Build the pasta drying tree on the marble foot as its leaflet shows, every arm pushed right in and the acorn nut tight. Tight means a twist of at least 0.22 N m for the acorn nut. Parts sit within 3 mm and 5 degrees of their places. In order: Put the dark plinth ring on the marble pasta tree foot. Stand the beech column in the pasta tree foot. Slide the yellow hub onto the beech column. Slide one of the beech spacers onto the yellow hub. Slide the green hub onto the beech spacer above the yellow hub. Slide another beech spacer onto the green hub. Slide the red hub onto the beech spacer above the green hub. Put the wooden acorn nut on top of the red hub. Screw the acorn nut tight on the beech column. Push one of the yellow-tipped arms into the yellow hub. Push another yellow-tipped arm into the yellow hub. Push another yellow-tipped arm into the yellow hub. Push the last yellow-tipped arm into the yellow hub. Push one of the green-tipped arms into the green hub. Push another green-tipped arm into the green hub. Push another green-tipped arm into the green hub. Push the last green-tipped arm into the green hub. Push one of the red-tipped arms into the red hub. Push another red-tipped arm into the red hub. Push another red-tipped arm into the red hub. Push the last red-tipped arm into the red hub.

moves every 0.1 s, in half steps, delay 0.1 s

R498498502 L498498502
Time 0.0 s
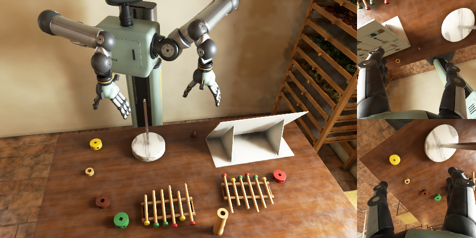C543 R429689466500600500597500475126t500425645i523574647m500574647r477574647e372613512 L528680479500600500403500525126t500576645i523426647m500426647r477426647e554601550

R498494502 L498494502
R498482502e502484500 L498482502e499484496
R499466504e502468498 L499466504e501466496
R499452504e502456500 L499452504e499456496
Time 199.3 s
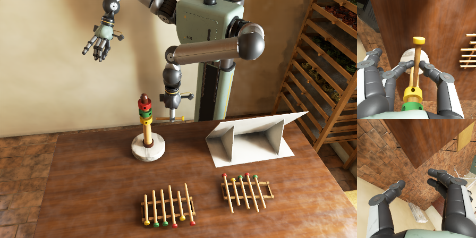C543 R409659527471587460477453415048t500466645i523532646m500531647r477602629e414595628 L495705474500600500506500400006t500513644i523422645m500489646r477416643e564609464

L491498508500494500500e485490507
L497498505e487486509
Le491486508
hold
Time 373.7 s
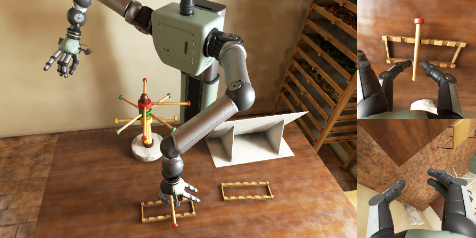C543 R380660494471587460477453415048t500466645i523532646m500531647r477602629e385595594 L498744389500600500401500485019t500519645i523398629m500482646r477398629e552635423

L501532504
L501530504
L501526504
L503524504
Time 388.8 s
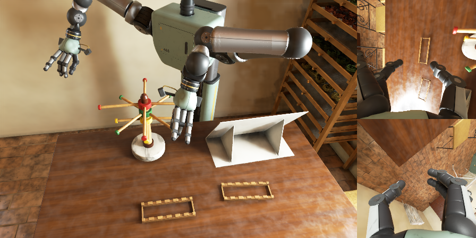C543 R380659494471587460477453415048t500466645i523532646m500531647r477602629e385595594 L498659408471587460484537592059t500539645i523398629m500462647r477400632e592595443

hold
hold
hold
hold
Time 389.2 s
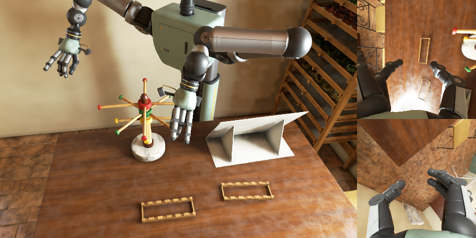C543 R380659494471587460477453415048t500466645i523532646m500531647r477602629e385595594 L498659408471587460484537592059t500539645i523398629m500462647r477400632e592595443

hold
hold
hold
hold
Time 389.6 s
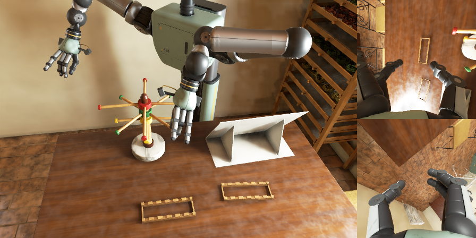C543 R380659494471587460477453415048t500466645i523532646m500531647r477602629e385595594 L498659408471587460484537592059t500539645i523398629m500462647r477400632e592595443

done
